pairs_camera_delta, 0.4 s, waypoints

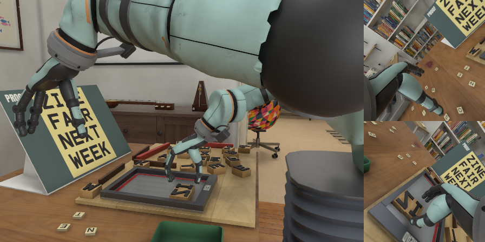R 5 138 671, 0 99 17, -97 -4 23, 51, tips 13 7 104, 18 71 105, 3 71 105. L -196 14 427, 0 99 17, 96 5 -28, 81, tips 13 10 103, 18 -89 104, 3 -90 105. Base. Camera 313, 0 -99 -17

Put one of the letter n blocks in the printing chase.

R: position x=-5 y=-28 z=+47 rotation rx=+0.1 ry=-15.8 rz=-2.8 grip=+1 thumb thumb_x=+0 thumb_y=+0 thumb_z=+0 index index_x=+0 index_y=+0 index_z=+0 middle middle_x=+0 middle_y=+0 middle_z=+0 | L: position x=+0 y=+0 z=+0 rotation rx=-0.1 ry=+0.0 rz=+0.0 | base forward=+0 left=+0 turn_left=+0.0
